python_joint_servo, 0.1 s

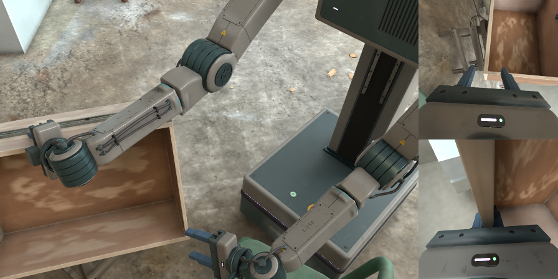R joints 57 -3 33 -67 -91 13, 792 -391 738, 2 -91 -41, 21 41 -89, 15. L joints 23 -10 52 -115 66 -26, 635 -57 498, 23 -91 -35, -21 -40 89, 60. Torso joints 552. Camera 927 294 1413, -46 -47 -75, -72 70 1
right.servo_j([0.998, -0.053, 0.578, -1.173, -1.591, 0.232])
right.gripper.move(0.015)
left.servo_j([0.394, -0.166, 0.903, -2.005, 1.150, -0.448])
left.gripper.move(0.060)
torso.move(0.552)

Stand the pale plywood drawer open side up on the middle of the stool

right.servo_j([0.997, -0.051, 0.613, -1.110, -1.597, 0.198])
right.gripper.move(0.000)
left.servo_j([0.438, -0.208, 0.748, -1.928, 1.027, -0.579])
left.gripper.move(0.046)
